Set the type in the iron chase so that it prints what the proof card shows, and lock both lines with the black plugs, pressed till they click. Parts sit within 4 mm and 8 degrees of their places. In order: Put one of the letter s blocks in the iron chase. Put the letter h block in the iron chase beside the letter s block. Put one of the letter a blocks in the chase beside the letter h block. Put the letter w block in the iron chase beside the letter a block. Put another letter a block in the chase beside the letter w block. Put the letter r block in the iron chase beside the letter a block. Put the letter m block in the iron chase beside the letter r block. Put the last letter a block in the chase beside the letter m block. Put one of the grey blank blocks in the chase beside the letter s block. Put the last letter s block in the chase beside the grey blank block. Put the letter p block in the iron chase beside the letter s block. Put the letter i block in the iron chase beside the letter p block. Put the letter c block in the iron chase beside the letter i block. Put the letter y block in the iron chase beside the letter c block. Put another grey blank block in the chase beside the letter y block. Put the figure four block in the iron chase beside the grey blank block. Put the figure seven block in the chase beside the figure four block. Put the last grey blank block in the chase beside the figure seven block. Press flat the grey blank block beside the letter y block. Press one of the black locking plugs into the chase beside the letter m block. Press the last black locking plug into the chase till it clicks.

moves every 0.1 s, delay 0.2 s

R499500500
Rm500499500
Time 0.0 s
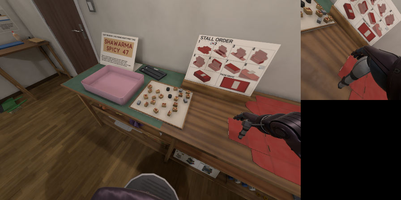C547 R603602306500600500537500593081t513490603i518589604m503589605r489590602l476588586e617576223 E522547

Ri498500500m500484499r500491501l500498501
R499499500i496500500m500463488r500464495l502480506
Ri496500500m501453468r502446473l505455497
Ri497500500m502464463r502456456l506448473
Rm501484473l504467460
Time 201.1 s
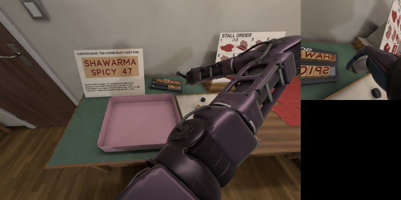C549 R563611387489595528563485576000t513535604i514544606m505537562r492534555l482533550e583530312 E451549

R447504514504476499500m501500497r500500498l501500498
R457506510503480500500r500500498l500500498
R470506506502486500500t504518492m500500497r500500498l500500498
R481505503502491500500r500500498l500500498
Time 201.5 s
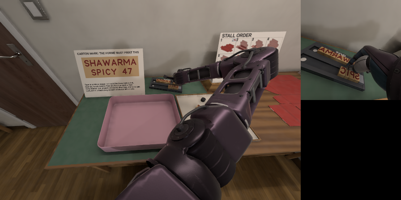C549 R539613393481594528531479593000t511536604i515542605m505537558r492533552l483533547e580538319 E451549

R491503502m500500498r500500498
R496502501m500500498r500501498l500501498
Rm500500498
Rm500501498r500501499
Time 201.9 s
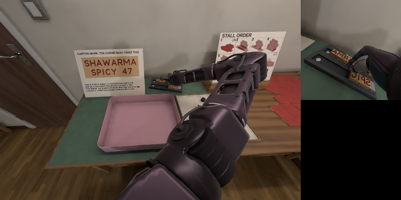C549 R532615394478594527521477595000t510537604i515542605m505537555r492533549l482533545e578542321 E451549

Rr500501499l500501499
R501499498t504517493i502483492
R509496497499504500500t504507497i501492496m500499502r500500501l500500501
R519493494499509500500t503489500i499510500m500498506r499501504l501498502
R532493491498515501500t502477501i497523501m500500507r500499504l500499504
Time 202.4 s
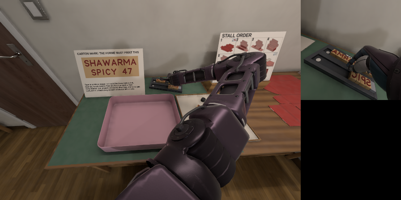C549 R532615394478594527521477595000t510537604i515542605m505538553r492535548l482534543e578542321 E451549

R543496487497519501500t501477500i498523500m500501506
R553499486496524501500t500484500i498516500m500500505r500498503l500500502
R560500485496527502500l500500501
R563500484496529502500r500500502l500500501
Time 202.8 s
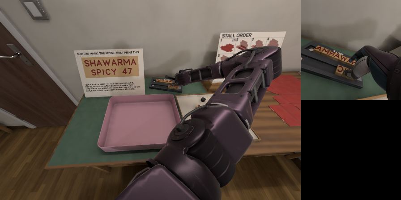C549 R546613391482594528541481589021t513517605i513563606m505537560r492534552l482533547e581537318 E451549

R562499484497529502500l500500501
R562494484497529502500r500500501l500500501
R562486485497529503500r500500501l500500501
R564474485497530503500l501500501
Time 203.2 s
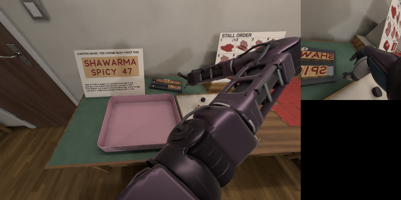C549 R571613385490595529573487567026t513513604i512566605m505536563r492533554l482533548e584531313 E451549

R563466484498530504500l501500501
R563471484498529504500
R562483485498528504500
R557500487499526503500
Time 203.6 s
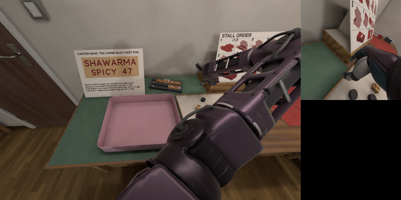C549 R597603379497596529594493533026t513513604i512566605m505536563r492533555l482533549e585522306 E451549

R551511489499524503500
R541515491500520502500
R532515492500516501500
R520520494500510501500
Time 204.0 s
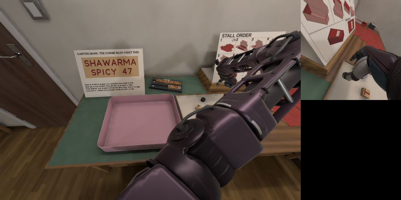C549 R620603374501596528600499499026t513513604i512566605m505536563r492533555l482533550e586523305 E451549

R511526496500506500500
R504520498
hold
hold
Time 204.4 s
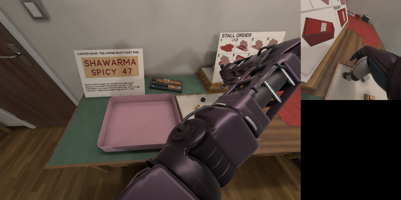C549 R628612372504596527599500486026t513513604i512566605m505536563r492533555l482533550e586530309 E451549

hold
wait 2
R498500500
hold
R498499500
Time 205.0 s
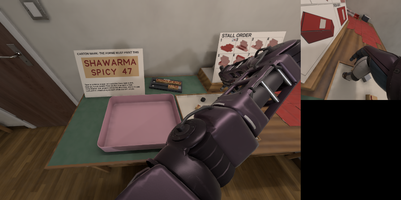C549 R628613372504596528599500486026t513513604i512566605m505536563r492533555l482533550e586532310 E451549

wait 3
R501494494
R503490488
R506493479
R508500474
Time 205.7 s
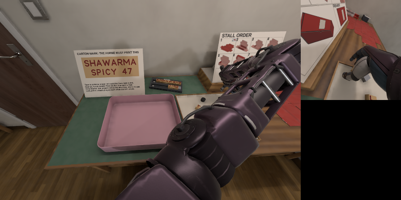C549 R628612371504596528599500485026t513513604i512566605m505536563r492533555l482533550e586531310 E451549

R508504475
R506503480
R504500486
R502499491
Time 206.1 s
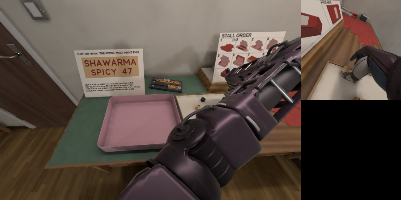C549 R632612362504596528599500486026t513513604i512566605m505536563r492533555l482533550e587526305 E451549

hold
hold
hold
R498499500498495501500
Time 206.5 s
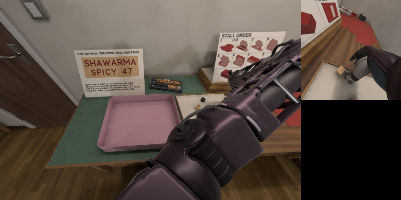C549 R633612359504596528599500486026t513513604i512566605m505536563r492533555l482533550e588525303 E451549

R499499500496490501500
R500499500495483502500
R500499501493479502500
R499499502491473502500
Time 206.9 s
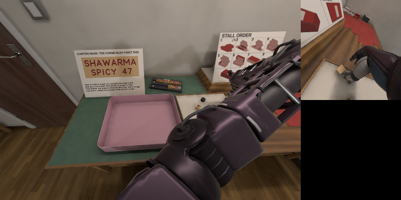C549 R633612359499597524600501498026t513513604i512566605m505536563r492533555l482533550e588524302 E451549

R498499503490470501500
R499498502489468500500
R499498502489468499500
R498499502489468497500
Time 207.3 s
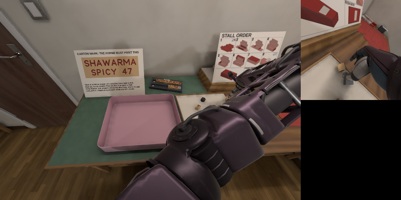C549 R633612360491599508593505536026t513513604i512566605m505536563r492533555l482533550e591526299 E451549

R497500503489468496500
R496500502489467495500
R496499502490467495500
R497499502491467493500
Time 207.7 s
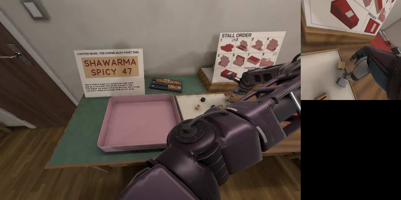C549 R632612360495600492574509567026t513513604i512566605m505536563r492533555l482533550e594529295 E451549

R497499502492468492500
R496500501493468491500
R496500501493468491500
R496500501494468490500
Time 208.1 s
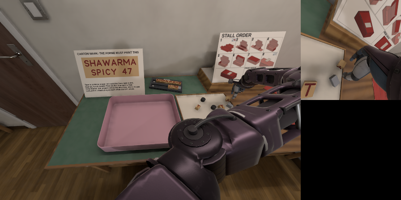C549 R632612361510598481539513591026t513513604i512566605m505536563r492533555l482533550e597535292 E451549

R496500500495468490500
R496499500497468489500
R496499499498468489500
R496500499499468489500
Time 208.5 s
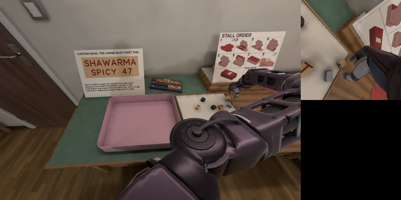C549 R632612361531594483499518598026t513513604i512566605m505536563r492533555l482533550e599539289 E451549

R496500498500468489500
R496500498502468489500
R497500498503468489500
R498500498504468489500
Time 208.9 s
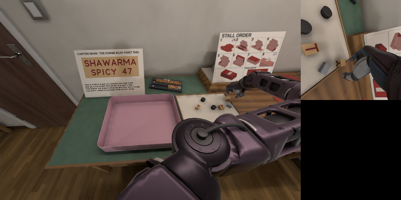C549 R632612361549587501460522589026t513513604i512566605m505536563r492533555l482533550e601544283 E451549

R497500498504468490500
R498501498505470491500
R499501498505473492500
R499501499505478494500
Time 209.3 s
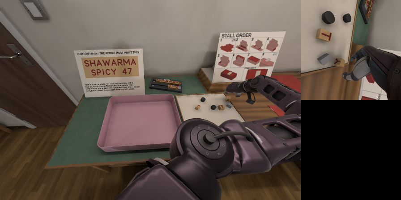C549 R631612362554579528429525566026t513513604i512566605m505536563r492533555l482533550e602553276 E451549

R499501499504483496500
R499501500503489497500
R499500500502494498500
R499500500501497499500
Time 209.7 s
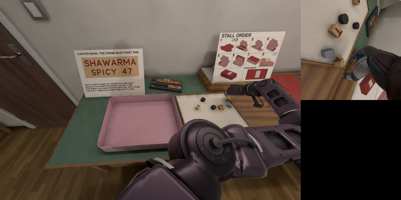C549 R631612362549573548415527545026t513513604i512566605m505536563r492533555l482533550e602562273 E451549

hold
hold
hold
R498515499
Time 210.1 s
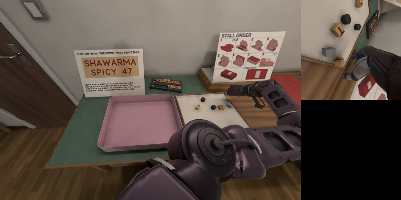C549 R631612362548572551414528542026t513513604i512566605m505536563r492533555l482533550e602564273 E451549

R498529499501500499500
R499530500
R499519500
R498508500
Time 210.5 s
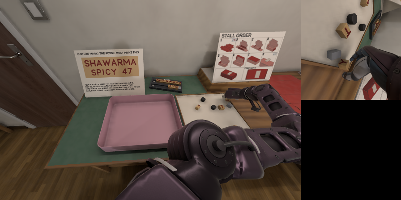C549 R631620362548571551414528542026t513513604i512566605m505536563r492533555l482533550e601567274 E451549

R498502499
hold
hold
Ri501501500
Rt500505500i501495500
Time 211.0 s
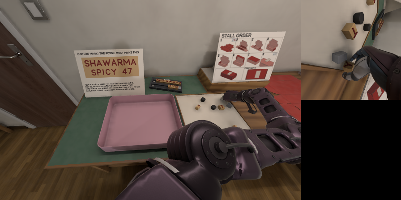C549 R631623362548571552414528543026t513513604i512566605m505536563r492533555l482533550e600571274 E451549

hold
Ri501495500
Rt500504500i500495500
Ri500495500
Rt500503500i500495500
Rt500503500i500495500
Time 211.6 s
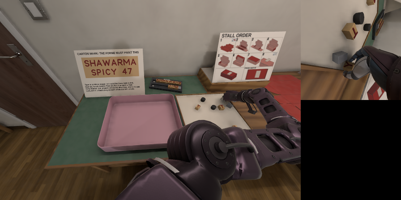C549 R631623362548571551414528543018t513517604i513561605m505536563r492533555l482533550e600571274 E451549

Rt500504500i500495500
Rt500504500i500495500
Rt500501500
R499491500t500506499i501493498m500500499
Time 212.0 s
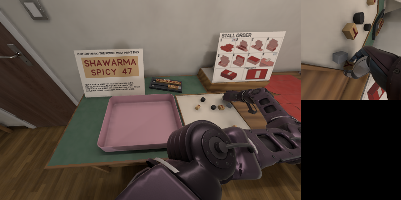C549 R631623362548571551414528543012t513521604i513555606m505536563r492533555l482533550e600571274 E451549

R499477500t501513496i502487495m500500497r500500498l500500498
R498470500499500500500t501518494i503483493e505479500
R496473500498501501500m500500497r500500497
R491482501496504503500t502518495i503483494m500500497l501500498
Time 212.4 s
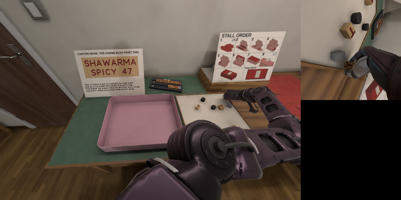C549 R631620362548571551414528543010t513522604i513553605m505536562r492533555l482533549e601569274 E451549

R485490502493507505500r500500498
R477494502488511509500m500500497r500500498l500500498
R468497502484515513500
R463497502481519517500m500500497r500500498l500500498
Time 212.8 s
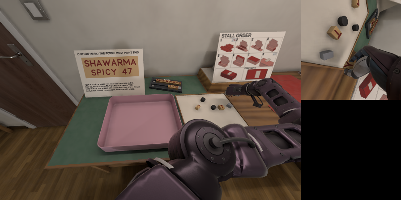C549 R629612362548575545415527545009t513523604i513553605m506537558r492533552l483533547e602560274 E451549

R459498503480521520500
R459498504480522522500
R459498504481522523500m500501498r500501498l500501499
R459499503483522525500
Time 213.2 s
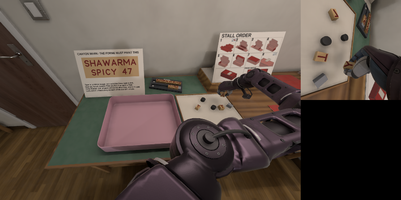C549 R615612362537592514422522559009t513523604i513553605m506537555r492533550l482533545e601551282 E451549

R460500502484522526500
R461500501486522527500
R461500500488522528500
R461500499490522528500r499501499l500501499e500511497
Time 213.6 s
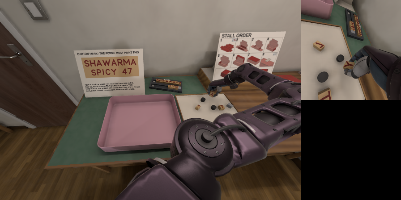C549 R598612362504599484437515576010t513523604i513553605m506538553r492534548l482534544e599550290 E451549

R461500499492522529500e502513493
R463502499494521528500e503518489
R466504498495520526500e503528482
R471506498497517523500r500501500e501533480
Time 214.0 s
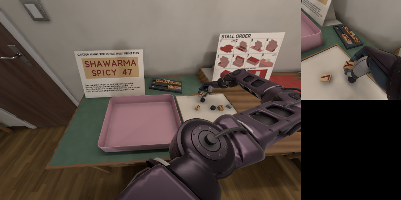C549 R582613362461589475458507590010t513523604i513553605m506538553r491535547l482535543e599555290 E451549

R476510499499514518500e499530485
R483511500500510513500
R489508500500506508500
R494505500500503504500
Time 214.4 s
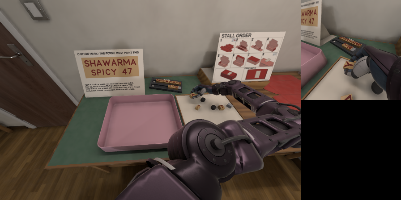C549 R569614362430570484479501598010t513523604i513553605m506538553r491535547l482535543e600565283 E451549

hold
hold
hold
R496509500
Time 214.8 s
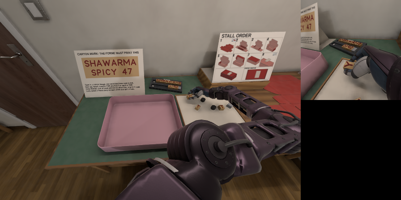C549 R566616362424564488485500599010t513523604i513553605m506538553r491536547l482535543e599569281 E451549

R494518500
R495521500
R498516500
R498509500
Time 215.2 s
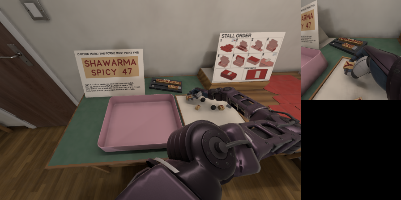C549 R565620362424564488485500599010t513523604i513553605m506538553r491536547l482535543e599571282 E451549

hold
hold
hold
R499499500t501509498i501491498
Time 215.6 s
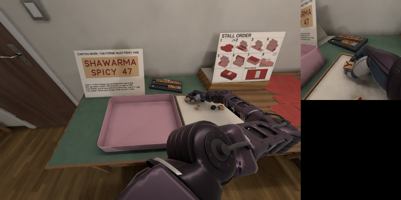C549 R565624362424564488485500599010t513523604i513553605m506538553r491536547l482535543e598574282 E451549

R500498500t499500500i500499500
Rt500498500i500502500
Rt500496500i500504500
R499499499t500490500i500512500m500500502r500500501l500500501
R499496499t500490500i500512500m500500505r500498503l501498502
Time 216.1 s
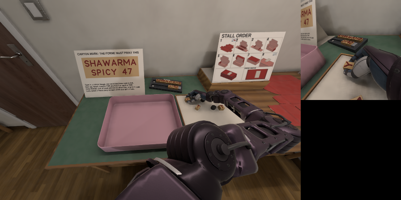C549 R565624362424564488485500599013t513521605i513555606m506538553r491536547l482535543e598574282 E451549

R499485500t500494500i500508500r500499505l500499503
R499474501m500500505r500499503l501498504
R499472501m500500504r500500502l500499505
R499478501501498498500m500499504r500500502
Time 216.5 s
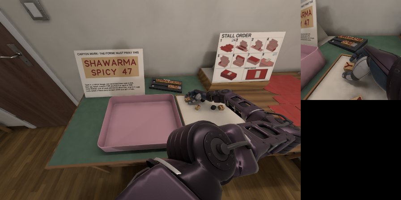C549 R565622362424564488485500599027t513512605i513566606m506537557r492534550l482534545e598573282 E451549

R498486500501493495500
R497492500502488492500r500500502
R497495500504482488500r500500502
R496497501506477484500
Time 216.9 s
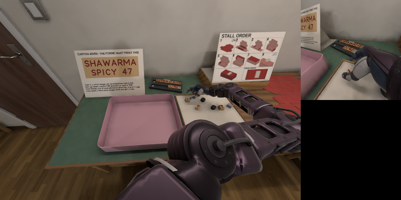C549 R566613362427567486481500598027t513512604i513566606m506537562r492534553l482533549e600567282 E451549

R496498501508474482500
R495498500509472482500r500500501
R496498499511471482500
R496498499514471483500
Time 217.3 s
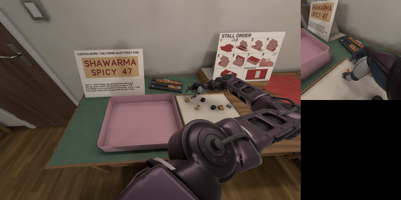C549 R565612362448581473454499589027t513512605i513566606m506536562r492534555l482533550e598563290 E451549

R496499499516471485500
R496499498517471487500
R496498498517471489500
R497498497519471490500
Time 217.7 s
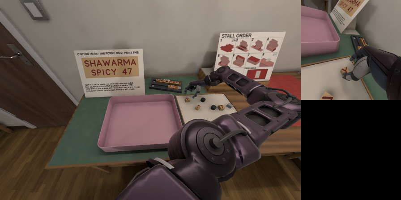C549 R566612362482596477420499559027t513512605i513566606m506536562r492534555l482533550e597559295 E451549

R497499496520471492500
R498500496520472494500e502502495
R499500496519473496500e502498496
R500501497517476498500e502498496
